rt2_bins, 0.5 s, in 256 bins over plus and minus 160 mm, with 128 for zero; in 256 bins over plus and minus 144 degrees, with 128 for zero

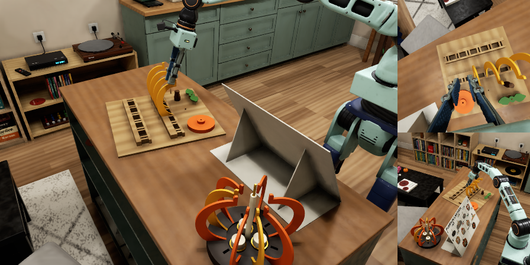R 605 -507 218, 32 -7 -94, -23 -97 -1, 24. Base. Camera 1094 436 716, -44 -68 -58, -84 54 0

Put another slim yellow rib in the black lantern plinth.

0 128 128 128 128 128 128 211 122 95 128
